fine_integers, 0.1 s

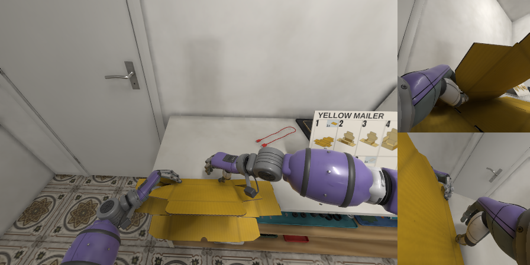R 489 -31 822, 12 17 -98, 52 83 21, 33, tips 15 23 125, 21 71 125, 4 71 125, -12 71 121. L 459 107 801, 26 -87 -42, -76 9 -64, 0, tips 14 -42 123, 21 -54 125, 1 -55 126, -12 -55 122. Base. Camera 171 6 1315, 75 6 -66, 8 -100 0
48882,-3096,82207,8549,29409,3104,3312,1496,2271,12466,2105,7086,12496,364,7079,12523,-1217,7083,12125,45852,10694,80074,12462,-21088,15102,0,1409,-4174,12331,2052,-5356,12549,96,-5494,12639,-1246,-5504,12186,0,0,0

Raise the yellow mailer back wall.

48175,-3272,81672,8454,29452,3100,3280,1497,2278,12466,2103,7087,12494,381,7056,12448,-1211,7045,12157,45685,10607,79068,12589,-21009,14802,0,1839,-7231,10652,1885,-3296,11531,451,-4065,11930,-1167,-4928,11966,-8,-11,0
